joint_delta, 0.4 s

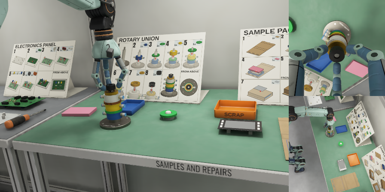R joints 3 23 76 0 71 -101, 537 -27 142, 0 0 -100, -15 99 0, 42, tips 0 -29 147, 25 15 147, -25 15 146. Torso joints 193. Camera -226 -483 352, 88 39 -28, 38 -92 -9

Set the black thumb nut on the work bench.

R501501499501501993501i500500500m500500500
